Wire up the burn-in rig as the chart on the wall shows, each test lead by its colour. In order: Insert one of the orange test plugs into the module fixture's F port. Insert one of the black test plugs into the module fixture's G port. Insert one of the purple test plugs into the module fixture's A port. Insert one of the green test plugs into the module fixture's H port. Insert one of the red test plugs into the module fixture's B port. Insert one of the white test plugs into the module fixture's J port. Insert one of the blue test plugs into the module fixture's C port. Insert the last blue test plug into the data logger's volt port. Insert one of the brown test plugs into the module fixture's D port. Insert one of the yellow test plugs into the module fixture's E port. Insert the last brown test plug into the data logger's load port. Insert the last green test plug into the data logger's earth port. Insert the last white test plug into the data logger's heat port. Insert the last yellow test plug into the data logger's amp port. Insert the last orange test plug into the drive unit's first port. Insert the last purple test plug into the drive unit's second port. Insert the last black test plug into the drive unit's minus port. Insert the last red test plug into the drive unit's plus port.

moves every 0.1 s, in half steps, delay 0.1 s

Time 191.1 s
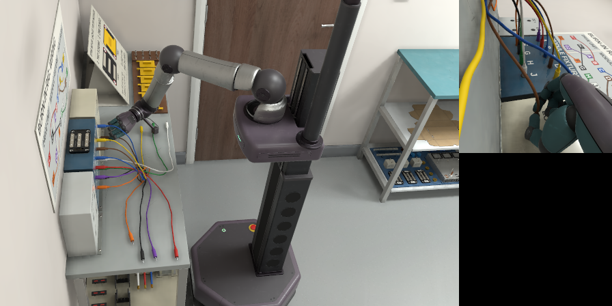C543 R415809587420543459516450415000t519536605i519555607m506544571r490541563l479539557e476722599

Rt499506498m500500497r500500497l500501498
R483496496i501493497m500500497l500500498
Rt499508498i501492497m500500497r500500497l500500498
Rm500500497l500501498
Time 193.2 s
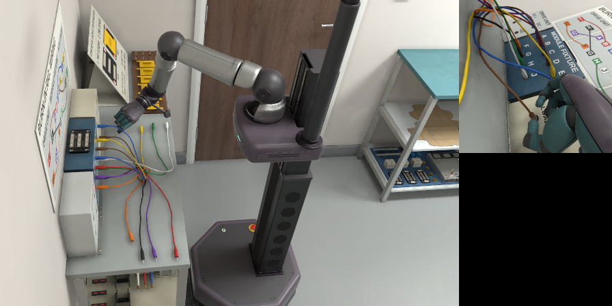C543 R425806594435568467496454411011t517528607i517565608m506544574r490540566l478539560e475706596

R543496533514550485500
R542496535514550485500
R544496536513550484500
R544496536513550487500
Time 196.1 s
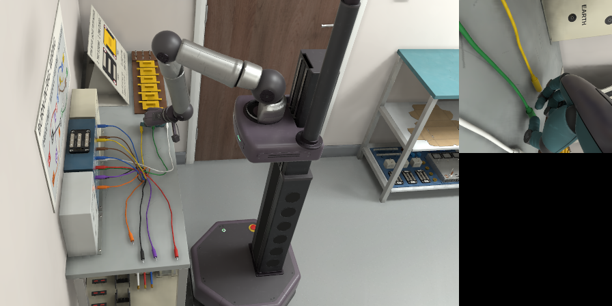C543 R455821626492579561401500488004t518533605i518560606m506544573r490540565l479539559e473695576

R500512500500498500500t501504499i501495499m500500499r500501499l500500499
Rt500496503i499504503m500500502r500500502l500500501
R503504499i499505503r500500501l500500501
Rt500495503i499506503
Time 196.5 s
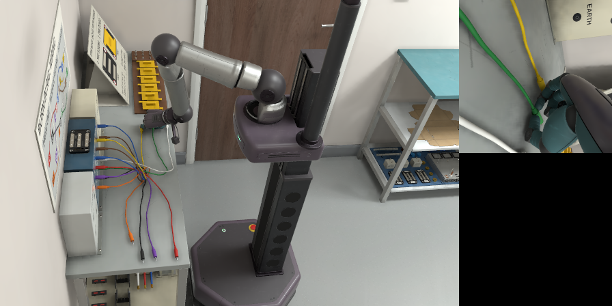C543 R454824626492579561401499487002t518534605i519559606m506543573r490540565l479539558e472698576

Ri499506503
Rt501502502i500499503
Rt500503501i500497502
hold
Rt501504500i501495501
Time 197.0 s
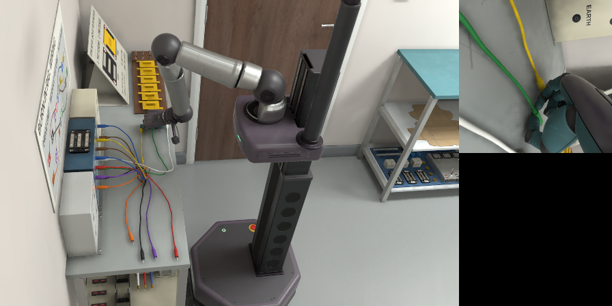C543 R454823625491579561401499487003t517534606i518559607m506543574r490540566l478539560e472698576

Rt501500499i500499500
Rt502504497i501496498m500500498r500500498l500500498
Rt502507495i501493496m500500497r500500497l501500497
Rt501508496m500500497r500500497
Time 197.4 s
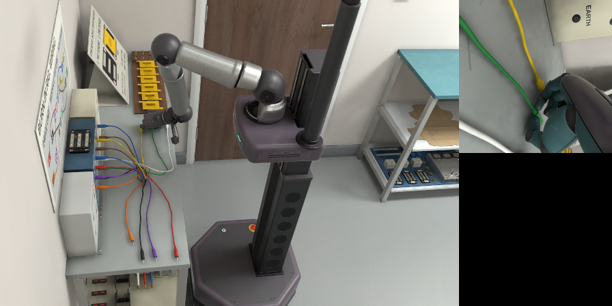C543 R454823625491579561401499487001t517535606i519558607m506544574r490540565l478539559e472698576

Rt501508497i501492497m500500497r500500497l501501497
Rm500500497r500500497
Rm500500497r500500497l500500498
Rm500500497r500500497l500500498
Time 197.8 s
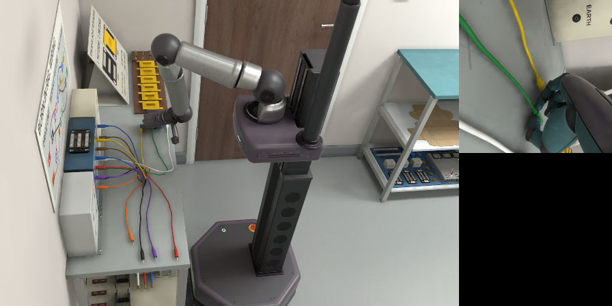C543 R454824625491579561401499487001t517535605i518558607m507544570r490540561l479540555e472698576

hold
Rm500500497r500501497l500501498
hold
R506502502m500500497l500501498
R503490499501490498500m500501498r499501499
R501476496501480498500
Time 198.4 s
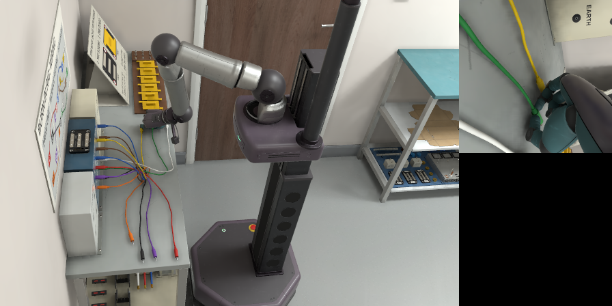C543 R454824625491579560401499487001t517535606i518558607m507544564r491541557l478541552e472698576

R492466490500466500500
R485462483500458500500t501506497i501494497m500501499r500502499l500501500
R478466479500452500500t501504498i501496498
R477470477498450499500
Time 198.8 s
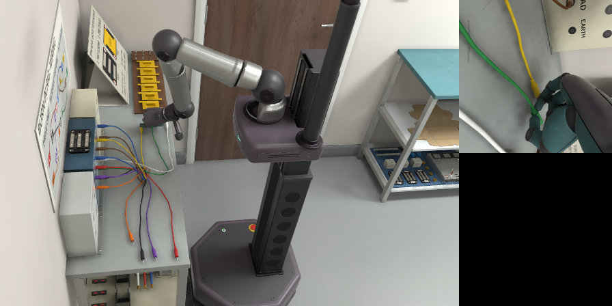C543 R453820624483579559404500473002t517535606i518558607m507545563r490542556l478542551e473694578

R473476475498448499500t501505498i501495498
R472480474498448499500t501506497i501494497
R473484472498448499500t501507497i501493497
R471484471499448502500t501508496i501492496
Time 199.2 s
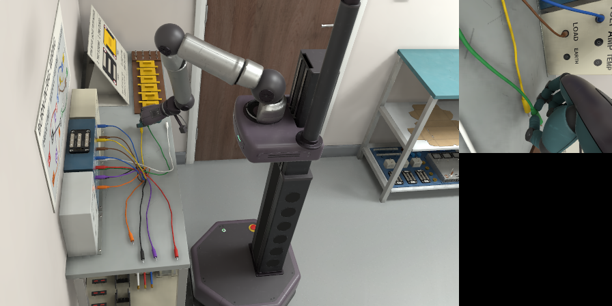C543 R448816620469579552415501448002t517535606i519557607m507545562r490543556l478542551e475691580

R470486473499448502500t501509495
R470488473500448500500i502492495
R470490473498448499500t501510495i502491495
R470490473498450499500
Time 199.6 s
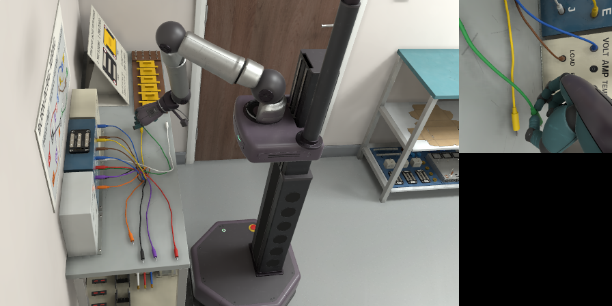C543 R442814615455579541433500426002t517535606i518557608m507545562r490543556l478542551e475690582

R470490476498450499500
R470490476498450499500
R469490477498448499500
R469490477500448500500
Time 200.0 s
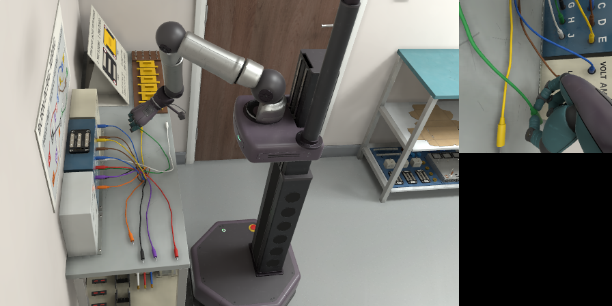C543 R437812610446580527455500411002t517535606i519557608m507545562r490543556l478542551e475691582

R471490479500448500500
R470492480500448500500t501508496i501492496
R471492486498448499500t500505498i500495498
R467492488498450499500t500504498i500496498
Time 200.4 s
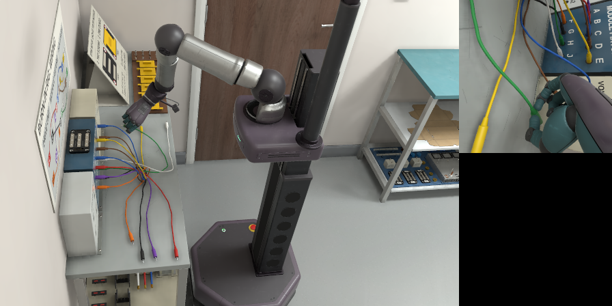C543 R431811606441580511482500402002t517535606i519557608m507545562r490543556l478542551e474694583

R456494490498452499500t501505497i501495497
R442496490500454500500t501504498i501496498
R436496489500464500500m500499501
R440496489500474500500r500500501
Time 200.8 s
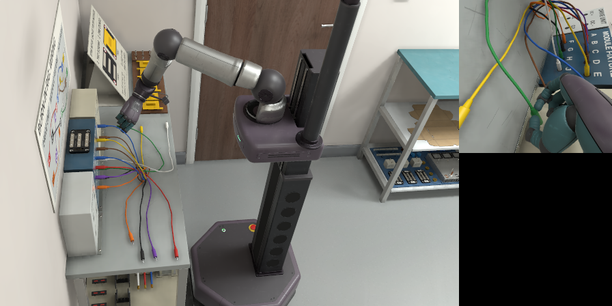C543 R424810604441580495509500400002t517535606i519557608m507545562r490543556l478542551e473699584

R458498491
hold
hold
hold
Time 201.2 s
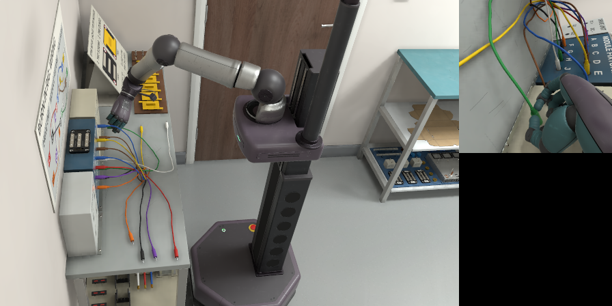C543 R417810603442580488520500402002t517535606i519557608m507545563r490543556l478542551e472704584

hold
hold
R496496499501498498500
R490496501
R486496500501496498500
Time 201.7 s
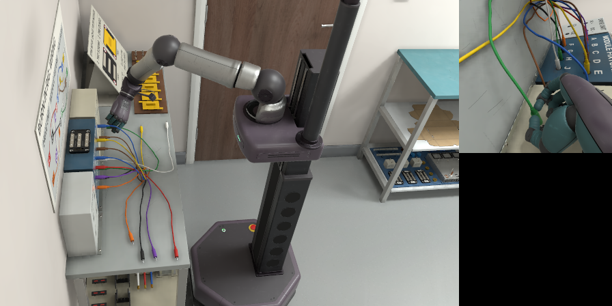C543 R416810602442580488520500402002t517535606i519557608m507545563r490543557l478542551e472704584

R487498498
R489498498
R492498497
R492498497
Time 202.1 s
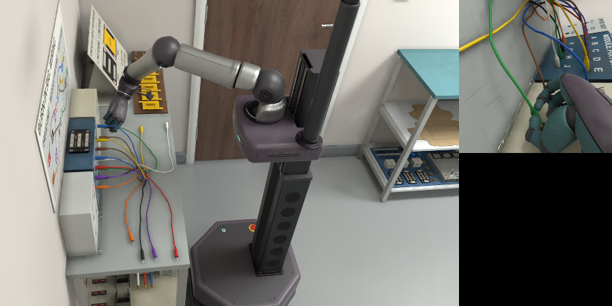C543 R414810602443581487522500402002t517535606i519557608m507545563r490543557l478542551e472706584

hold
R497500498
hold
R500498500
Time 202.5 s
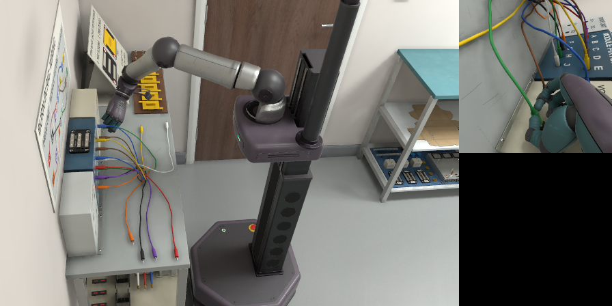C543 R413810602443581487522500402002t517535606i519557608m507545563r490543557l478542551e472706584

hold
hold
hold
R500498500t500505498i501495497m500500501l501499501
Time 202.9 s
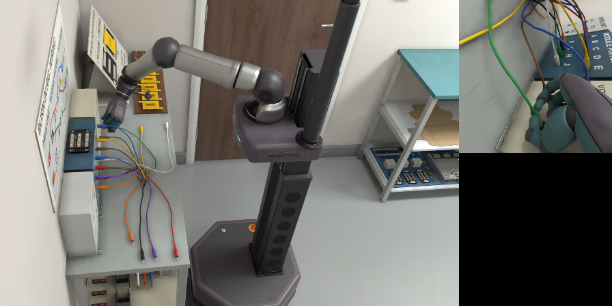C543 R412810602443581487522500402002t518535606i519557608m507545563r490543557l478542551e472706584

R498498499t500508496i501492495
R495498497t500510496i501491495
R493498496i502491495m500500499r500500499l500500499
R491498496t501512494i502489493
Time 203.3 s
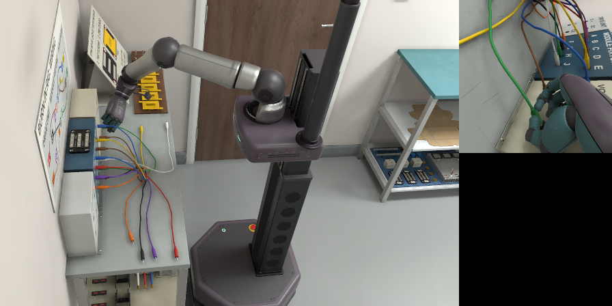C543 R412810602443581487522500402002t517535606i518557607m507544564r490543557l479541552e472706584

R491498496t501514492i503487492
R489498495t501516491i503485491
R491498496t502518489i504484489m500501500
Rt502520488i504482488
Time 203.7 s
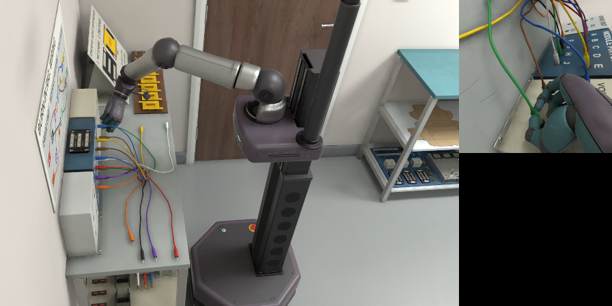C543 R411810602443581487522500402001t518535607i519557607m507544563r490543556l478541551e472707584

Rt502521487i504481487
hold
hold
R498498499t500511494i502490494
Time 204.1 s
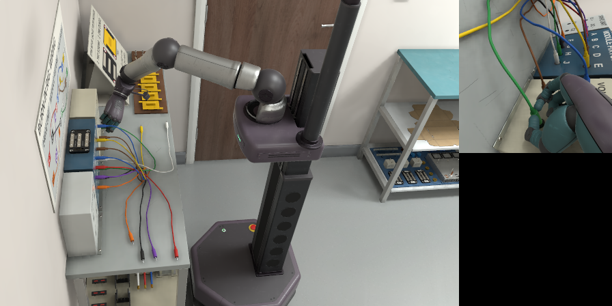C543 R411810602443581487522500402002t518535607i519557607m507545563r490543556l478541551e472707584

R503498499500500500500t499500500i500499500
Rt500498500i500502500
R504500501499500502500t500497500i499503500
R509500501497502515500
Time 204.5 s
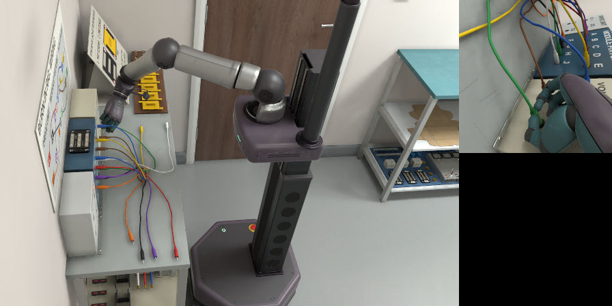C543 R411810602443581487522500402002t518534607i519557607m507545563r490543556l478541551e472707584

R518502502495504530500t500499500i499502500m500500501r500500501l500500501
R522502503491504542500i500502500m500499505r500498504l500499503
R522502503490504548500m500498507r500499503
R522502503490504551500i500501501m500498508r500498506l501498505
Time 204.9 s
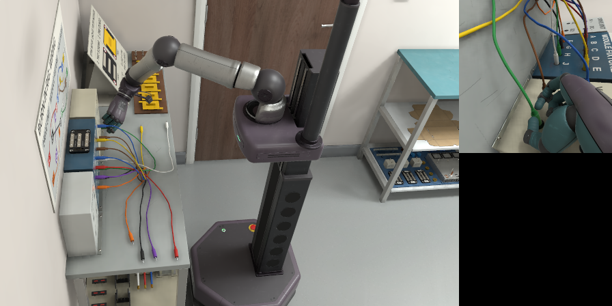C543 R412810602433573486521500402006t518532607i518561607m507545565r490542558l478541552e473706587

R522502503491504549500t499500500m500500505l500500503
R518502502493504536500m500500504r500500504l500500503
R512500500r500500502
Rr500500502l500500502
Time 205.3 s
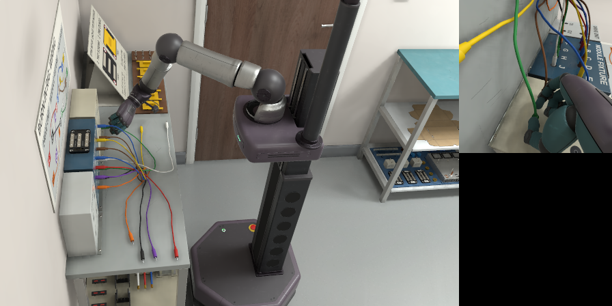C543 R414810602417553484519500402006t518532607i518562608m507543573r490540563l478540557e474707593

Rr500500502
Rl501500501
Rr500500501l501499501
Rt500505500i500495500
hold
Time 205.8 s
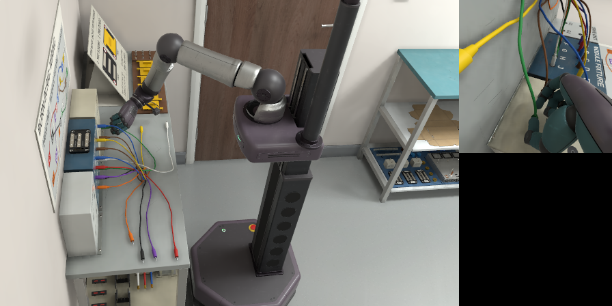C543 R415809602415550484518500402006t517532607i518562608m507543574r490541566l479540559e475708594

hold
hold
Rt500501500
Rt501500498i501496498m500500499r500500499
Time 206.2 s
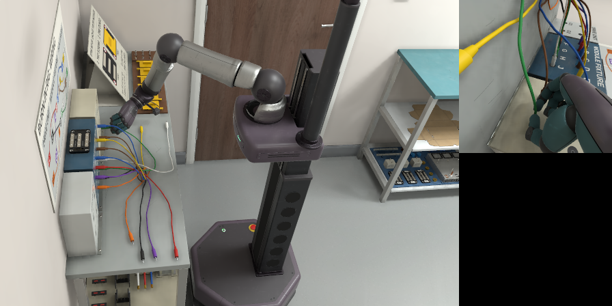C543 R415809602415550484518500402000t517537607i518557608m507543574r490540566l479539559e475708594

R500498500t501505496i502492496m500500497r500500497l500500498
R494498498t500501500i500501500m499500500r499500500l500500501
R489498498i499502501r500500501l500500501
R484498495i499502501m500500502
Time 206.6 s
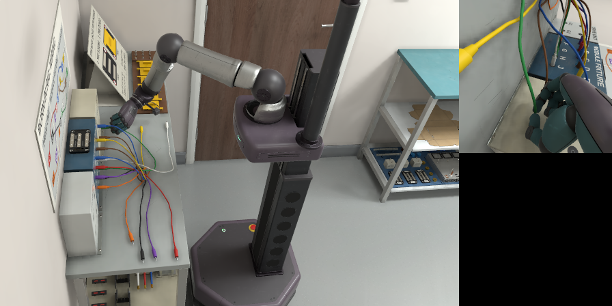C543 R414809602415550484518500402000t518537606i519555607m506543572r490540565l479539558e475708594

R483498493i499501501
R483498493
R480496494t499500501
R476496494
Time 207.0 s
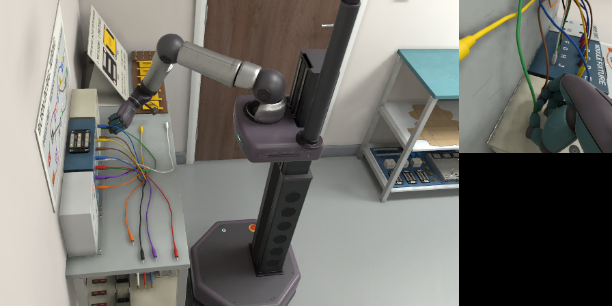C543 R413809602415550485518500402000t518538606i518557608m506543574r490540566l479539560e474708594

R474494492t499500501i500499500
R475496491t500503499i501496499m500500498r500500498l500500498
Rt500507497i501492497m500500497r500500497l501500497
Rt500510495i502490495m500500497
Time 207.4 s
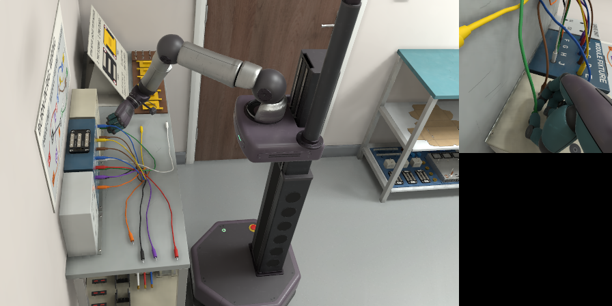C543 R411809602415551485518500402000t519538605i519557607m506543574r490540566l479539559e474709594

Rt500511495i502489495m500500497r500500497l501501497
Rm500500497r500500497
R484498495m500500497l500500498
Rt500509496i501491496r500500498l500500499
R489498495t500503499i500497499m500500501r500500501
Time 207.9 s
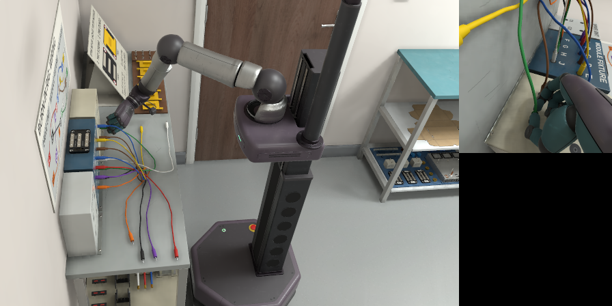C543 R411809602415551485518500402000t519537604i519557606m506543569r491540561l479540555e474709593

R493498496501500498500t500499500i500501500m500500502l500500501
R497500498504500486500t500497502i500503501
R499500497505500470500t500495502i500506501
R501498498509500458500t499493502i499509502m500500502r500500502l500500502
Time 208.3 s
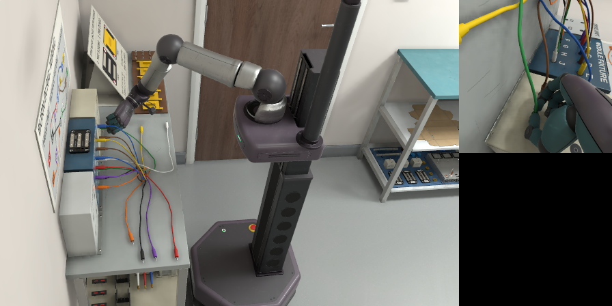C543 R411809602416552485518500402000t519537604i519557605m507543570r491540562l479540555e474708593

R504494498509500453500t498491503m500500503l500499502
R515482503507508464500t498491503i499503501m500500503r500500502l500499502
R532470506504518476500t499497501m500500502r500500502l500500502
R549462513500530488500t500501500
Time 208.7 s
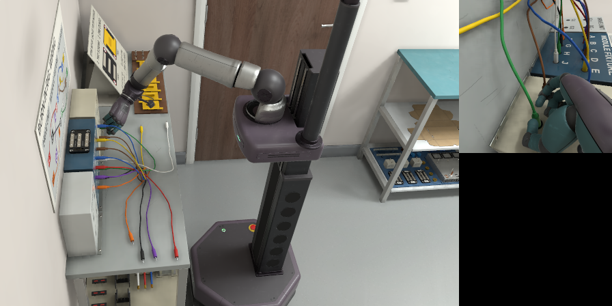C543 R411809601429570488518500402012t518527607i518565607m506543573r491540564l479539557e473705587

R560460518499540494500t500503500m500500501r499500502
R569468522498548496500l501500501
R572476526498550496500
R573486527498552496500
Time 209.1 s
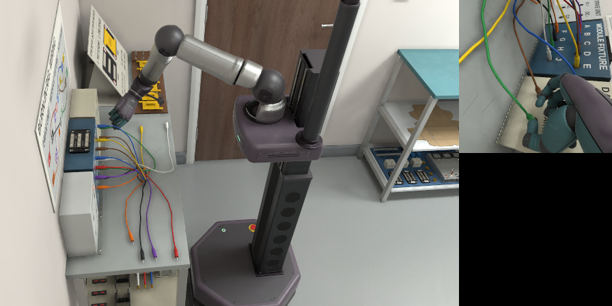C543 R420804605432573501498500400011t518529607i518565608m506543574r490540566l479539559e475694585

R571492527498552496500
R571498527498552496500
R568500528498552496500
R570502529499552497500
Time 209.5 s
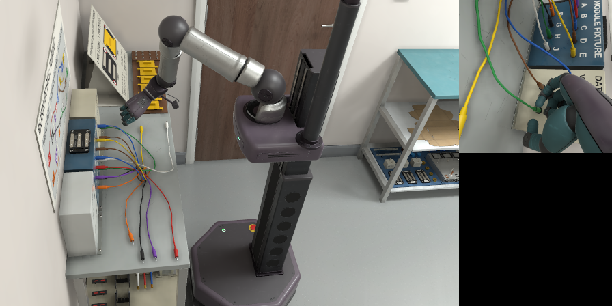C543 R431802610436575518470498404011t518529607i518565608m506543574r490540566l479539560e478686585

R568504528499552497500
R568506528499552497500
R568508528498552499500
R567510529497552498500
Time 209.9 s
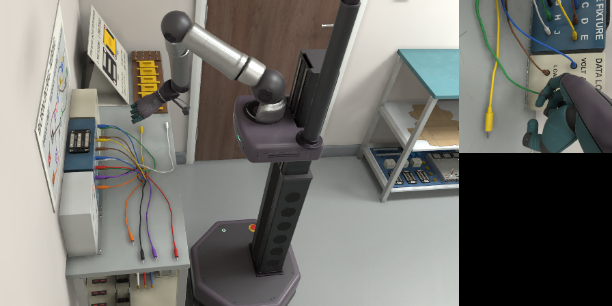C543 R441803615445576535445498417011t518529607i518565608m506543574r490540566l479539560e479683586

R568512531498552496500
R567514529498552496500
R565516528499552497500
R564518530499552497500
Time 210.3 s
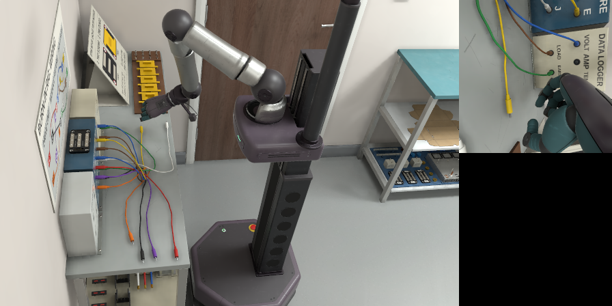C543 R452805620458577547424498435011t518529607i518565608m506543574r490540566l479539560e480682587

R564522530499552497500
R562528529499552497500
R558536528499552497500
R550548523499546497500
